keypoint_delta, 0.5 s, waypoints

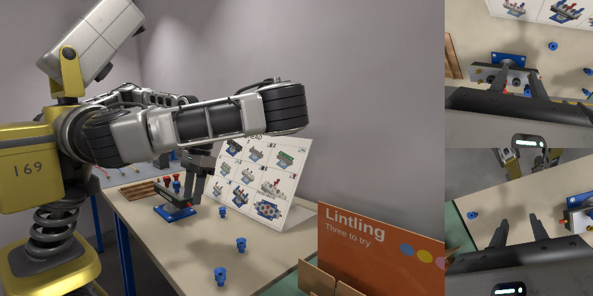R -95 262 648, -21 97 -14, -55 0 83, 44. L -120 225 874, 0 100 0, 51 0 -86, 44. Base. Camera 405, -1 20 98, 100 5 0

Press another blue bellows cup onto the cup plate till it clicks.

R573547399457482477462482480 L595535436501500500501501500 B500500500
